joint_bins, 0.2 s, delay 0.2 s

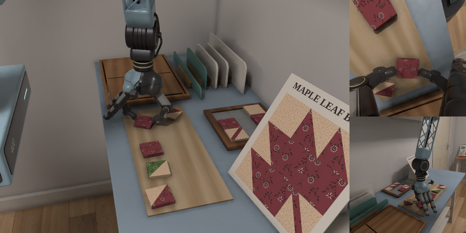R joints -18 41 19 126 -37 19 -81, 473 293 26, -2 1 -100, -86 50 2, 53, tips 0 -39 161, 30 116 165, 0 37 164, -30 124 157. Torso joints 555. Camera 332 -595 598, 22 82 -53, 97 -26 1

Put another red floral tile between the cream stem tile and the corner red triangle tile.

128 128 128 128 128 128 128 88 128 128 128 128 128 129 128 128 128 128 128 128 128
